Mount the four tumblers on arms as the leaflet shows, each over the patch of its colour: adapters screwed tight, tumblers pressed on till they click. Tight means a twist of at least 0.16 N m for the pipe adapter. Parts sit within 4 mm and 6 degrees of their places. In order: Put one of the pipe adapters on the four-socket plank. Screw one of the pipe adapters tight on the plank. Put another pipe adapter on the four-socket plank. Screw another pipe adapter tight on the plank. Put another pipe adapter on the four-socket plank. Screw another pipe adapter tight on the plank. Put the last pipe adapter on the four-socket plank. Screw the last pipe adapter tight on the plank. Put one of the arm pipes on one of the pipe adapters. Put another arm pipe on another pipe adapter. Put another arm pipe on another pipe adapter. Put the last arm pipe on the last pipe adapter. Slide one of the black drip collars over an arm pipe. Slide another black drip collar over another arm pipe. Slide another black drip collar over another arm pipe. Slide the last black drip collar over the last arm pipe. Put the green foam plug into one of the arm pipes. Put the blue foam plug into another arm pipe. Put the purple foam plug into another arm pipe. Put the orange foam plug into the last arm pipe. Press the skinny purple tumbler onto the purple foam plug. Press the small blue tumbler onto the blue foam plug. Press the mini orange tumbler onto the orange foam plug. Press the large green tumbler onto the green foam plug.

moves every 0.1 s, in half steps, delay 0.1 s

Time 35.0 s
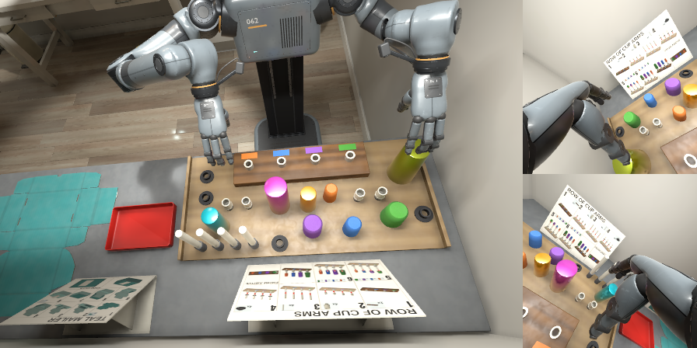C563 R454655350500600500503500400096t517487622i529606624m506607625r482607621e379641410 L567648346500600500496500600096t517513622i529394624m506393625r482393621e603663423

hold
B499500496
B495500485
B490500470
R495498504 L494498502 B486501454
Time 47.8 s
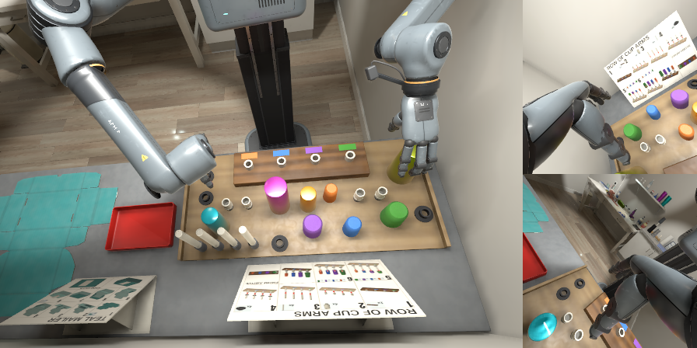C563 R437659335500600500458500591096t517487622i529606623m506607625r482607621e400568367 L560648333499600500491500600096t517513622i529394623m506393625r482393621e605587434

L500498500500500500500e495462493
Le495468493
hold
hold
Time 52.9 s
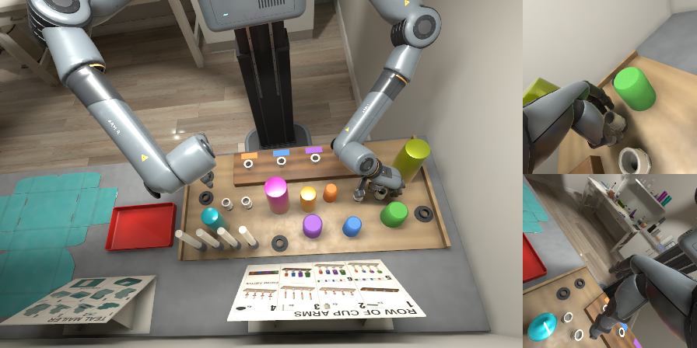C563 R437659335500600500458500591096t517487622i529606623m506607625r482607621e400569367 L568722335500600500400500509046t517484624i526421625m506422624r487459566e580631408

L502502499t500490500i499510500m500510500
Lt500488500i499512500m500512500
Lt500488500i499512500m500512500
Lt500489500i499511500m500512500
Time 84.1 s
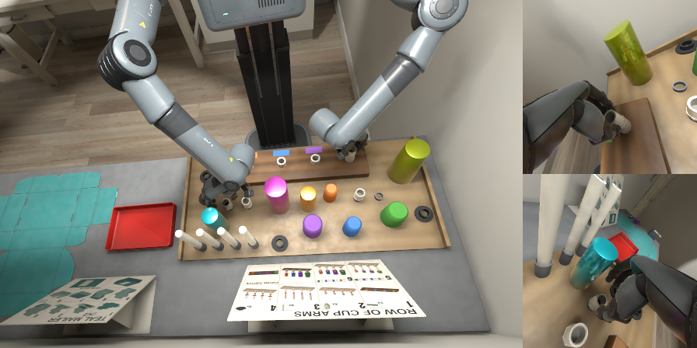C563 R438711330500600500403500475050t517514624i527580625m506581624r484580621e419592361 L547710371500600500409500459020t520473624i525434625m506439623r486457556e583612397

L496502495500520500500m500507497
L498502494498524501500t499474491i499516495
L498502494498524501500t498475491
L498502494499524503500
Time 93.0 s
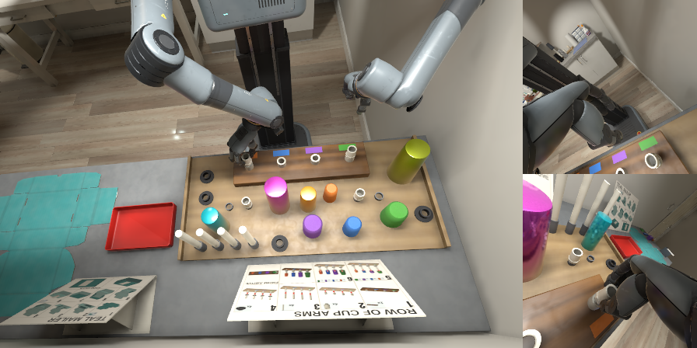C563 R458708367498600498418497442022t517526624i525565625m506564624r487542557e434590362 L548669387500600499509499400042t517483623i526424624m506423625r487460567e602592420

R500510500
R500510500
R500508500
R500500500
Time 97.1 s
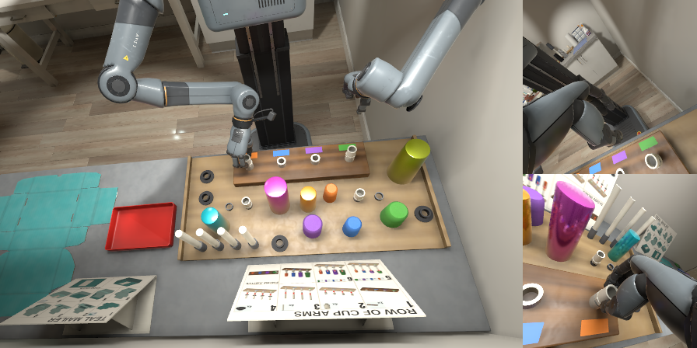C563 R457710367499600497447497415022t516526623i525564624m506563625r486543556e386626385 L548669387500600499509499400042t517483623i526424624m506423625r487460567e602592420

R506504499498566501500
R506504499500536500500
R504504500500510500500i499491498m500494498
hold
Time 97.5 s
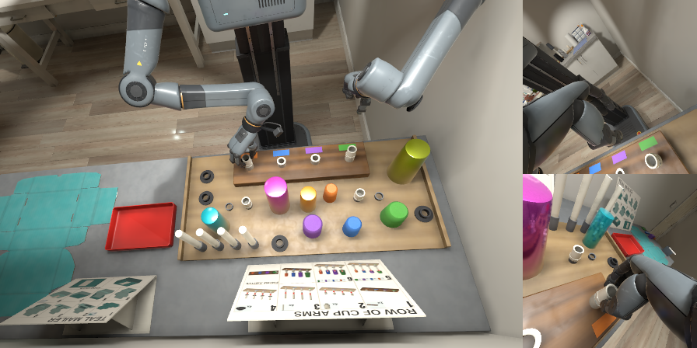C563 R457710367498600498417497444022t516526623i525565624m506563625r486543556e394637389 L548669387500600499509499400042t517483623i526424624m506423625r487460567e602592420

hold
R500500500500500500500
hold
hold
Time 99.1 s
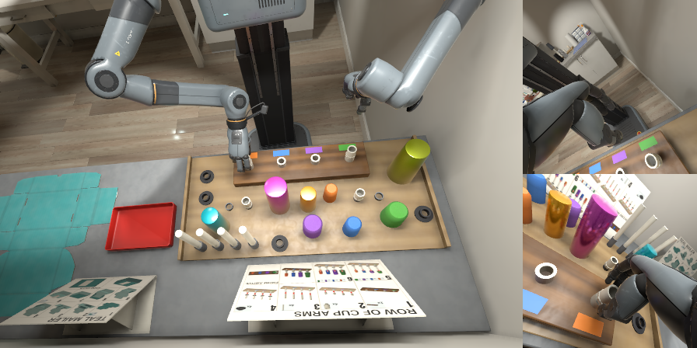C563 R458710367499600499500499400043t517517623i526576625m506577624r487542561e382619383 L548669387500600499509499400042t517483623i526424624m506423625r487460567e602592420

R500498500500386500500m500499500r500499505
R502498499500384500500m500499500e480428494
R502498499501386497500
R500498500502386499500
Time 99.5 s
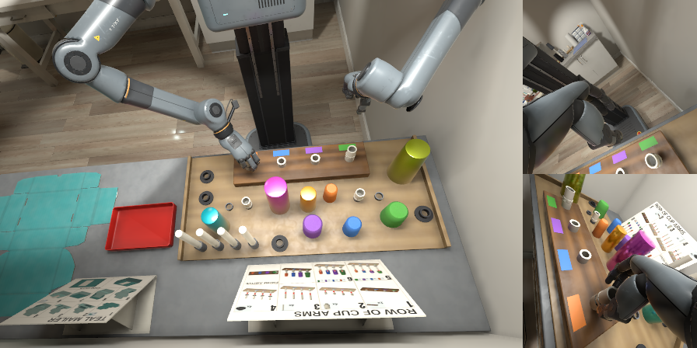C563 R459710367499600499576500435043t517517623i526576625m506576624r487540566e375603382 L548669387500600499509499400042t517483623i526424624m506423625r487460567e602592420

R498498501502386499500
R499498498502386499500
R497500499503386501500
R502498499502386499500
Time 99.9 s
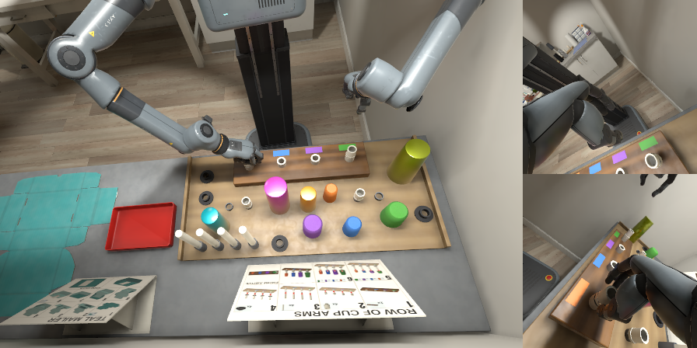C563 R458711368500600499599501513043t517517623i526576625m506576624r487541567e374602383 L548669387500600499509499400042t517483623i526424624m506423625r487460567e602592420

R504496498502386499500
R504498498501386502500
R504498498501386502500
R504498500501386502500
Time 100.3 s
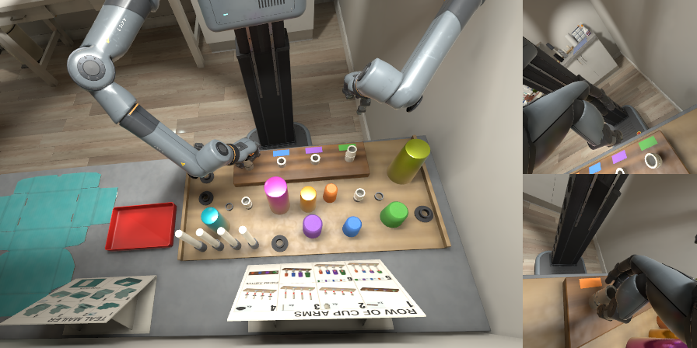C563 R458711368500600499555501583043t517517623i526576625m506576624r487541567e387605374 L548669387500600499509499400042t517483623i526424624m506423625r487460567e602592420

R503498501500386500500
R502500499501386502500
R502500499501386502500
R503500501499386503500e593480479
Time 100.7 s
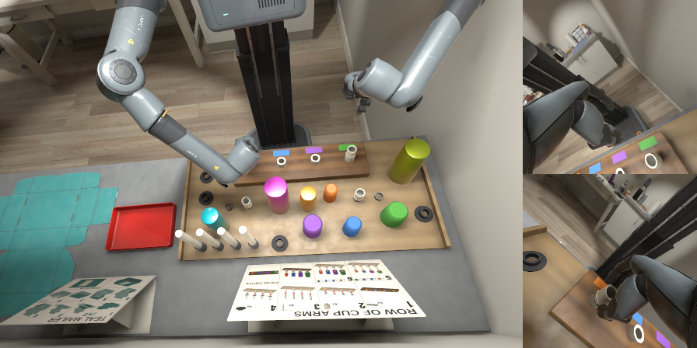C563 R457711368500600500474500596043t517517623i526576625m506576624r487541567e406604366 L548669387500600499509499400042t517483623i526424624m506423625r487460567e602592420

R503500501498386501500
R503500501500386500500
R503500501501386502500
R503500501499384503500
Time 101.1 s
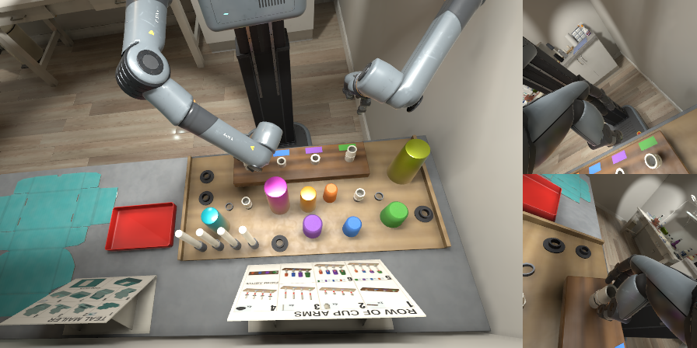C563 R457711367500600500410500544043t517517623i526576625m506576624r487541567e423599362 L548669387500600499509499400042t517483623i526424624m506423625r487460567e601592420

R502500499498386501500
R502500499500386500500e560454502
R501500502501386502500
R501500502501386502500e535468505
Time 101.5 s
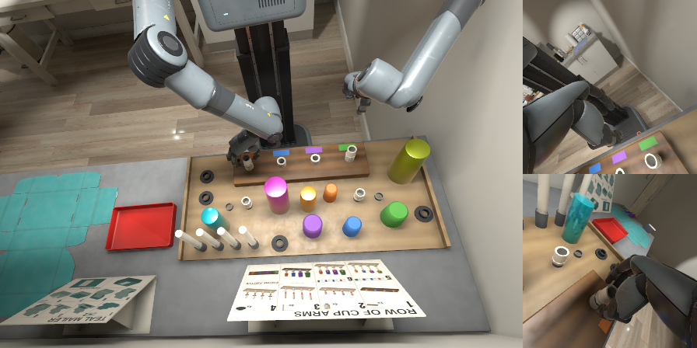C563 R458710367500600500408500461043t517517623i526576625m506576624r487541567e436591362 L548669387500600499509499400042t517483623i526424624m506423625r487460567e601592420

R502500499500390500500e518472501
R500500500500406500500e502482499
R500500500500424500500e492490497
R501500502500458500500
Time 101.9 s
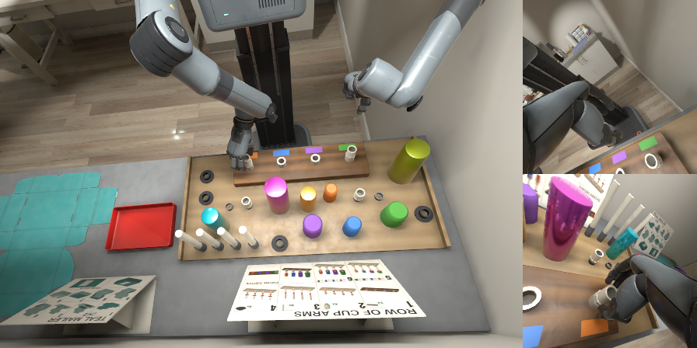C563 R458710367499600500460500408043t517517623i526576625m506576624r487541567e440585363 L548669387500600499509499400042t517483623i526424624m506423625r487460567e602592420

hold
R503500501
hold
hold
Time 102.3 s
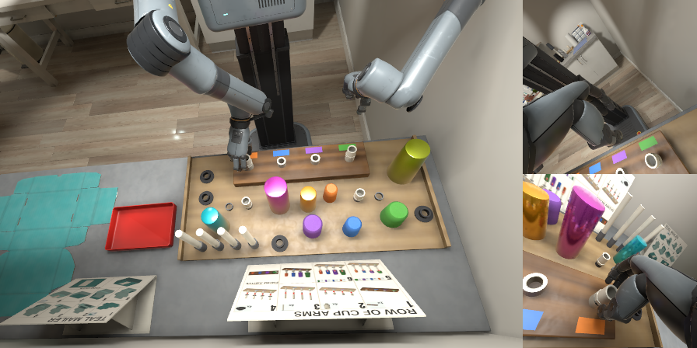C563 R458710367499600500471500404043t517517623i526576625m506576624r487541567e440584363 L548669387500600499509499400042t517483623i526424624m506423625r487460567e602592420

hold
R499500503499500498500t500505500i499494500m500495500
Rt500511500i499488500m500489500
Rt500512500i499487500m500488500
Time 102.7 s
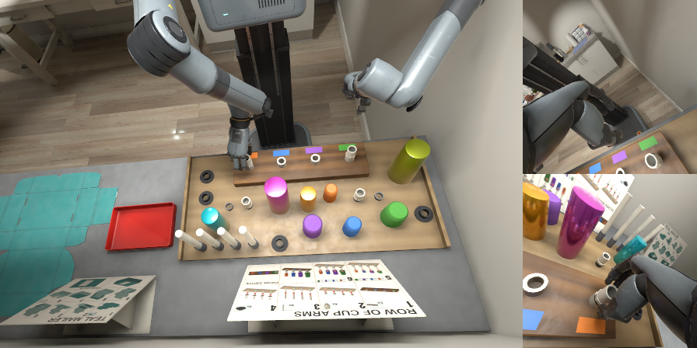C563 R458710367500600500471500404037t517519623i526573625m506573625r487541567e440584363 L548669387500600499509499400042t517483623i526424624m506423625r487460567e602592420

R500500500t500511500m500488500
Rt500498500i500498499m500495500
R498502501500502500500t500503499i500495499m500499499
R499502503502518499500t501510497i499493498m500497498r500500498
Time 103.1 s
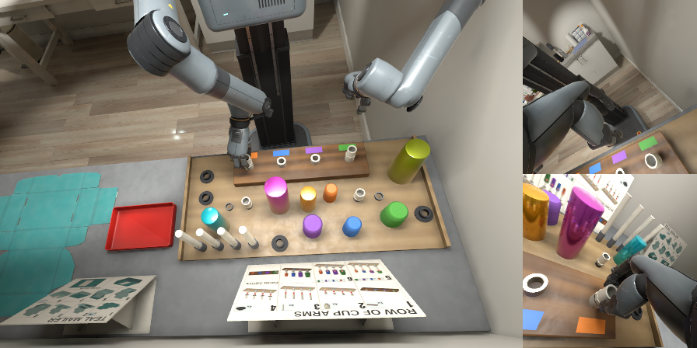C563 R458710367500600500471500404024t517524624i525566625m506564625r487541567e440584363 L548669387500600499509499400042t517483623i526424624m506423625r487460567e602592420

R499500503501540497500t501517495i499490497m500495497r500500497
R499500503499564498500m500494497r500500497
R499500503500582500500t502515496i499490497r500500497
R499500503502594499500r500500497
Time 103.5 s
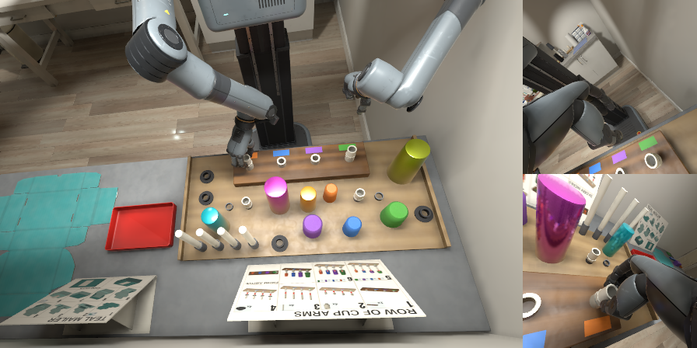C563 R458711367501600499439500421022t516526623i525565625m506564624r487541563e437588362 L548669387500600499509499400042t517483623i526424624m506423625r487460567e602592420

R499500503502604499500r500500497
R502500504502606499500r500500497
R502500504502606499500
R502500504502608499500m500494498r500501497
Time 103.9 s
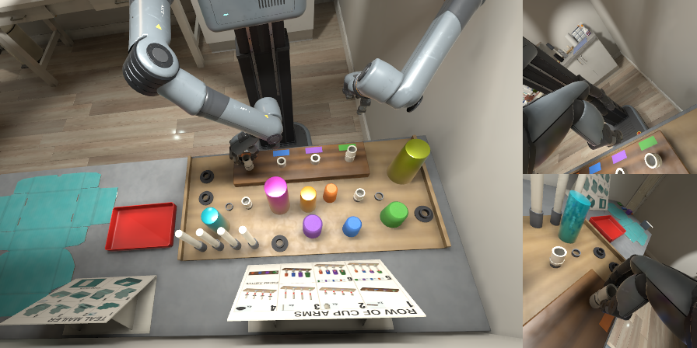C563 R458711367500600499401500485022t516526623i525565625m506564624r487541560e429596362 L548669387500600499509499400042t517483623i526424624m506423625r487460567e602592420

R502498504501608497500
R502498504501606497500
R502498504501606497500t502515496r500501499
R503498503502606499500
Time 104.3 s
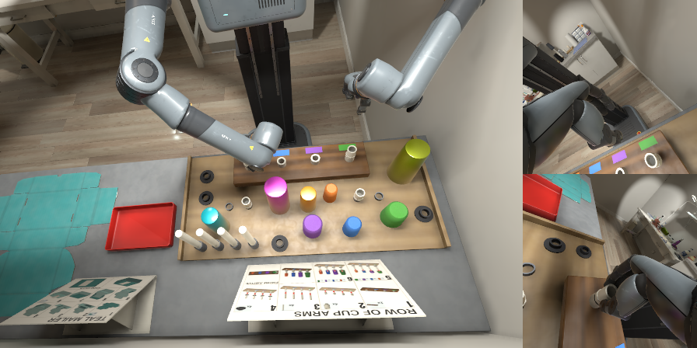C563 R457711367500600500421500562022t517526623i525565625m506563624r487542557e419604364 L548669386500600499509499400042t517483623i526424624m506423625r487460567e602592420

R503498503502606499500
R503498503499608498500
R503498503499606498500
R503498503501606497500
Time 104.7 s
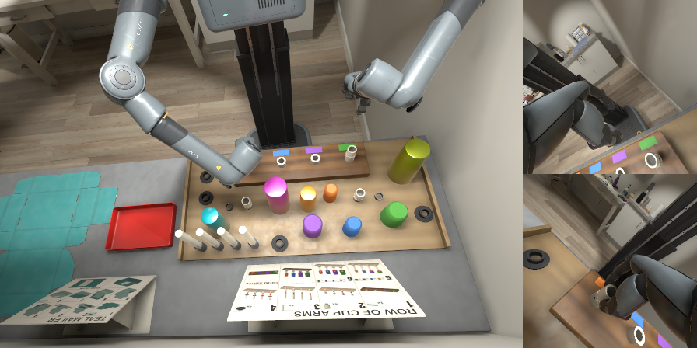C563 R457711367500600500490500600022t517526623i525565625m506563624r486542557e404610368 L548669386500600499509499400042t517483623i526424624m506423625r487460567e602592420

R503498501501606497500
R503498501499608498500e417496545
R503498501500608500500
R503498501500608500500
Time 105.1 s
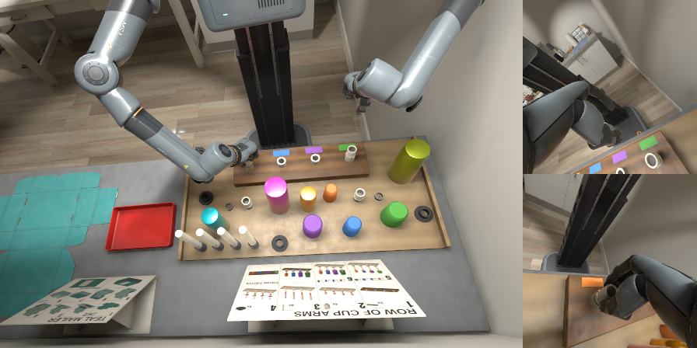C563 R458711367500600500564500577022t517526623i525565625m506563624r486542557e386611376 L548669387500600499509499400042t517483623i526424624m506423625r487460567e602592420

R503500501499608498500
R503500501499606498500
R503500501500604500500
R504500500499592498500
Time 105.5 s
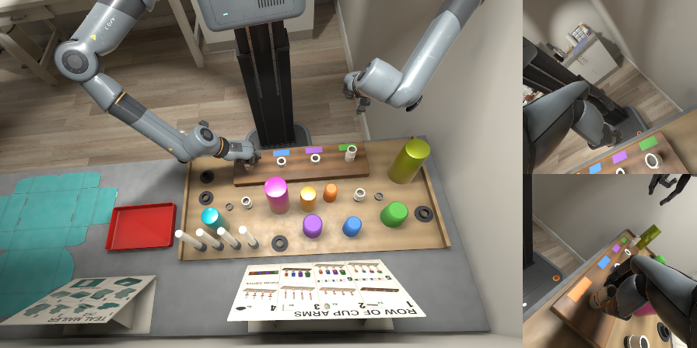C563 R458711367500600501600500507022t516526623i525565625m506563624r486542557e373608386 L548669387500600499509499400042t517483623i526424624m506423625r487460567e602592420

R505500502499582498500e538434446
R504500500499578498500
R502500499498590501500e519500483
R502502499499600503500e491552519
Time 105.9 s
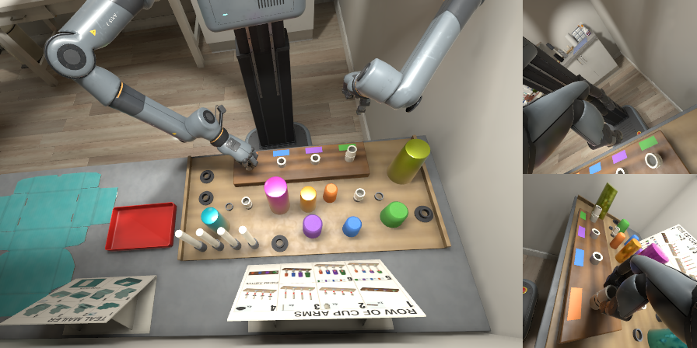C563 R458711367502600501584499446022t516524623i525563625m506562624r486542557e377596379 L548669387500600499509499400042t517483623i526424624m506423625r487460567e602592420

R498502501500606504500t504518496i500494498m500498499
R499502503499606503500
R501504502499608503500e532584508
R501504502501608502500
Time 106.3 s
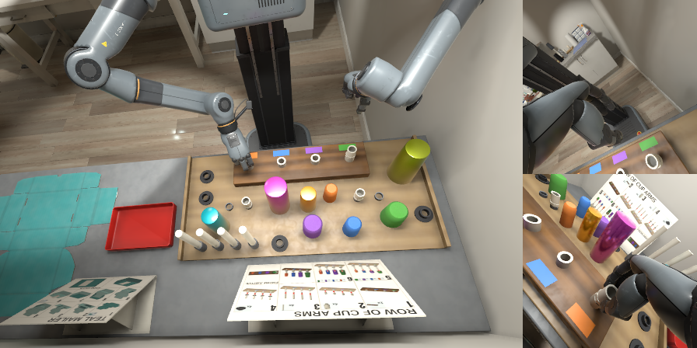C563 R457711367501600500520500402022t516525623i525564625m506563624r486542557e377609382 L548669387500600499509499400042t517483623i526424624m506423625r487460567e602592420

R503504501499606503500e550584509
R503502501499602503500
R503502501501588502500
R503504501501570502500e538552516
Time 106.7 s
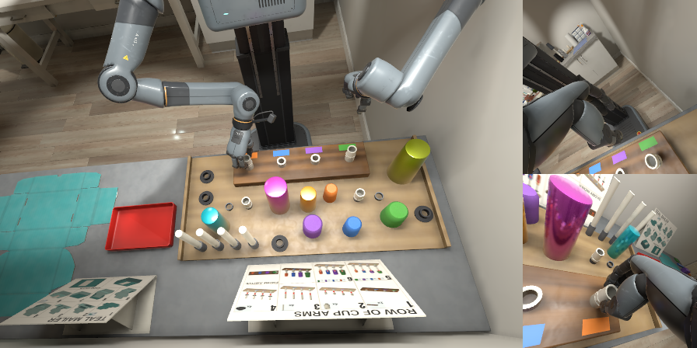C563 R457711367501600500446501416022t516525623i525564625m506563624r486542557e386626385 L548669387500600499509499400042t517483623i526424624m506423625r487460567e602592420

R503502501499540503500
hold
R503502501500500500500t504516496i499490498
hold
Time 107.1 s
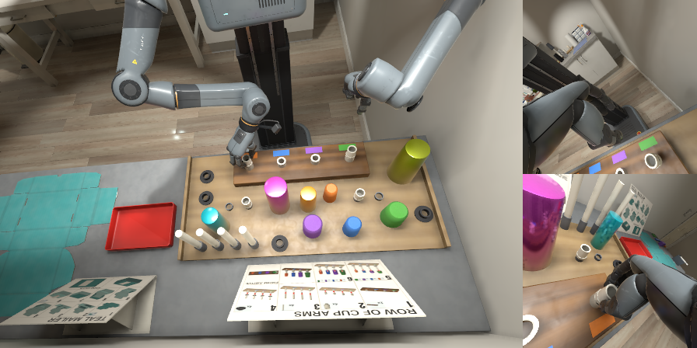C563 R457711367500600500426500433022t517526623i525565625m506563624r486542557e391633387 L548669387500600499509499400042t517483623i526424624m506423625r487460567e602592420

R502502499500496500500t502511497i499493498m500497499
R504504498500490500500t500503499i500498499m500499500
R504504500500484500500t499499500i500500499m500501500
R503502501500478500500t499499500i500501500m500502500
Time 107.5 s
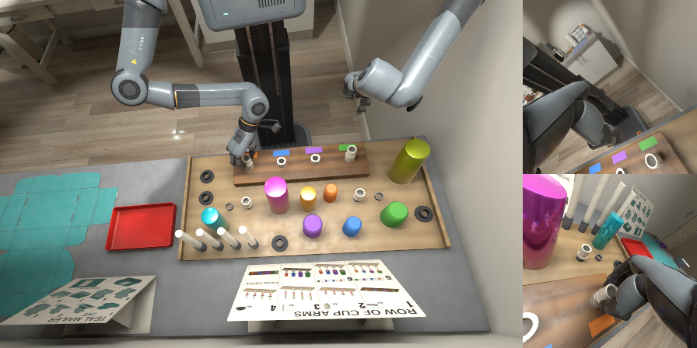C563 R457711367500600500429500430023t518525623i525566625m506563624r486542557e391633387 L548669387500600499509499400042t517483623i526424624m506423625r487460567e602592420

R503502501500470500500t499498500i500502500m500502500
R504502498499456498500t499498500i500502500m500503500e481468486
R504500498499440498500t500494500i501507500m500508500r500499502
R502498499500424500500t500494500i501509499m500511500r500499505e466442482
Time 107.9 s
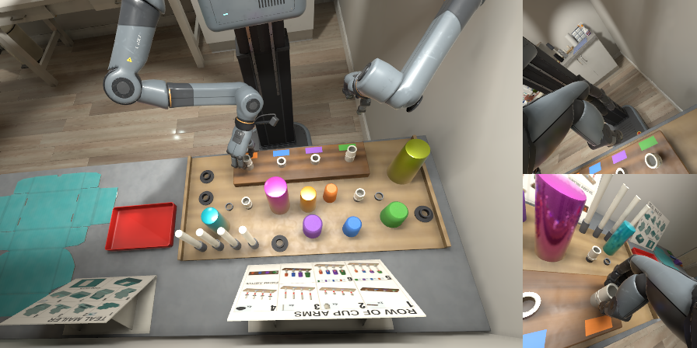C563 R457711367500600500449500414029t517523623i525569625m506566624r486542557e388629386 L548669387500600499509499400042t517483623i526424624m506423625r487460567e602592420

R500498500500410500500i501507500m500508501r500499505
R502498499499400498500i500503500r500499506e458422488
R502498499499392498500r500499505
R502498499499392498500e471422493
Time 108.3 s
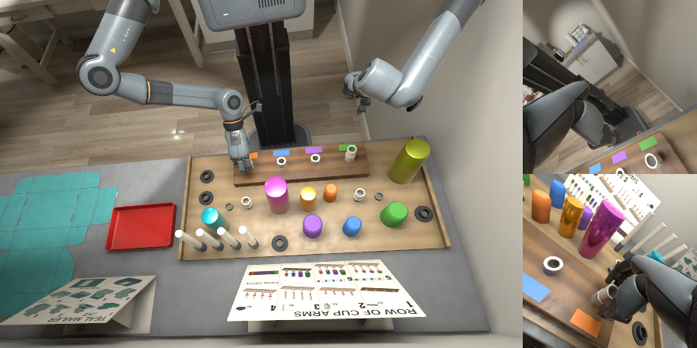C563 R458711367500600500515500401043t517517623i526577625m506576625r487541564e380615382 L548669387500600499509499400042t517483623i526424624m506423625r487460567e602592420

R502498499499390498500r500500502
R502498499499390498500
R501498502500390500500
R501496502502390499500
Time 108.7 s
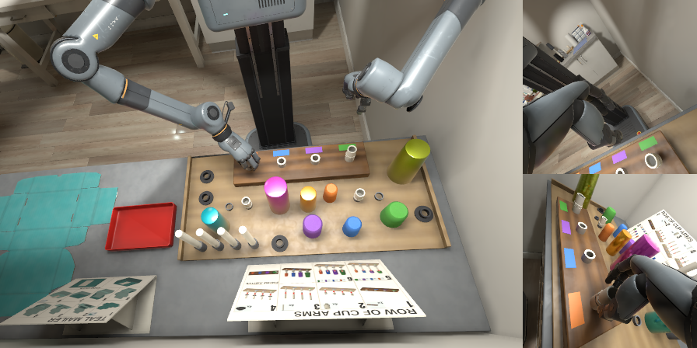C563 R458711367501600499581499442043t517517623i526577625m506576625r487540566e375601382 L548669387500600499509499400042t517483623i526424624m506423625r487460567e602592420

R498498501500388500500
R496500500500392500500
R499498498500390500500
R502498499500390500500
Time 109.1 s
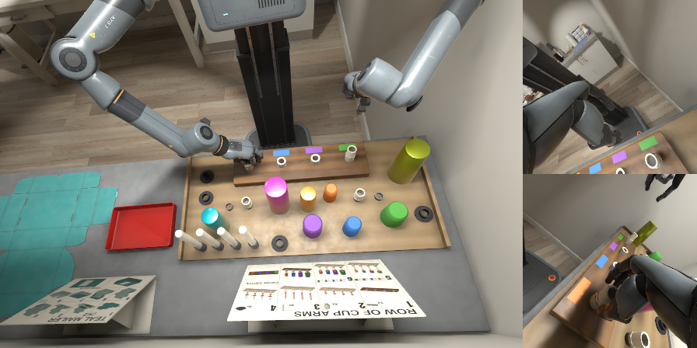C563 R458711368500600499598500519043t517517623i526577625m506576625r487540566e374604384 L548669387500600499509499400042t517483623i526424624m506423625r487460567e602592420

R504498498500390500500
R504498498500392500500
R503498501501390502500
R501500502499390503500
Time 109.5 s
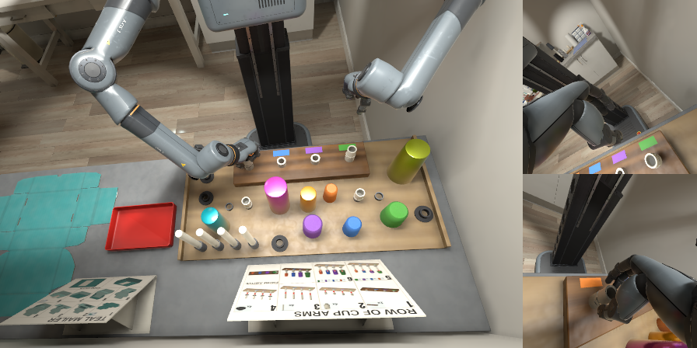C563 R458711368501600499554500584043t517517623i526577625m506576625r487540566e386607375 L548669387500600499509499400042t517483623i526424624m506423625r487460567e602592420

R503498501498390501500
R503500501499392503500
R502500499499390503500
R502500499499390503500
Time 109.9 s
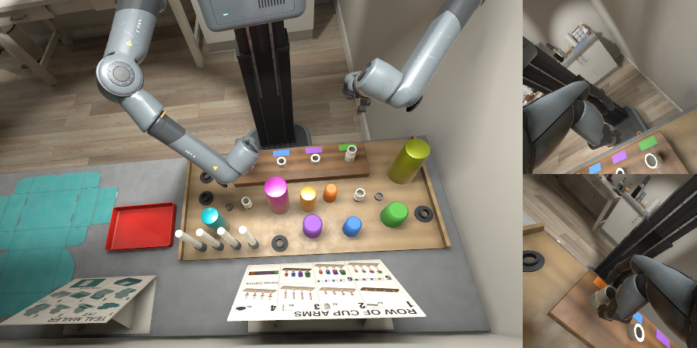C563 R457711368501600499477501597043t517517623i526577625m506576625r487540566e404607367 L548669387500600499509499400042t517483623i526424624m506423625r487460567e602592420

R502500499498390501500
R501500502498390501500
R501498502499390503500e570468489
R500500500499390503500
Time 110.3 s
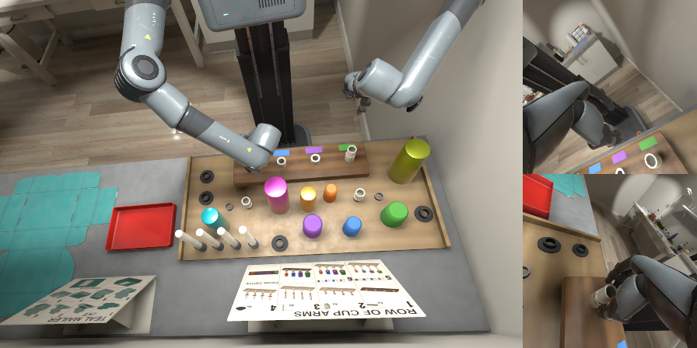C563 R457711368501600500414501550043t517517623i526577625m506576625r487540566e419602363 L548669387500600499509499400042t517483623i526424624m506423625r487460567e602592420

R500500500499390503500
R502500499498392501500
R502500499500390500500
R500500500501392502500
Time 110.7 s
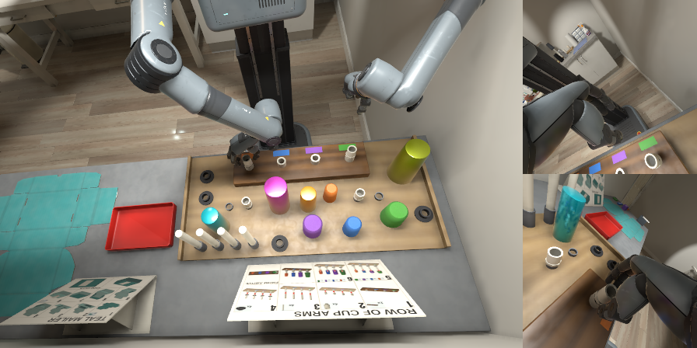C563 R458711367501600500404501472043t517517623i526577625m506576625r487540566e431595362 L548669387500600499509499400042t517483623i526424624m506423625r487460567e602592420

R500500500498392501500
R499500498498392501500e532464503
R500498500498396501500e519472503
R502500499498410501500
